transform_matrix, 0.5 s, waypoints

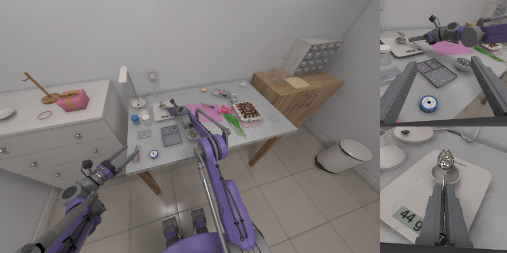R 817 -49 63, 79 42 -44, 47 -88 1, 6. L 399 169 219, 68 -72 -12, -67 -68 30, 80. Camera 34 -21 750, 62 -17 -77, -27 -96 0
right matrix: 0.385 0.473 0.793 0.817 0.215 -0.881 0.421 -0.049 0.898 0.009 -0.441 0.063; gripper: 0.006
left matrix: 0.297 -0.669 0.682 0.399 0.127 -0.680 -0.722 0.169 0.946 0.301 -0.117 0.219; gripper: 0.080

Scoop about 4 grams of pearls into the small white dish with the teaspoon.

right matrix: 0.437 0.451 0.778 0.818 0.429 -0.865 0.261 -0.053 0.791 0.220 -0.571 0.062; gripper: 0.005
left matrix: 0.297 -0.669 0.682 0.399 0.127 -0.680 -0.722 0.169 0.946 0.301 -0.117 0.220
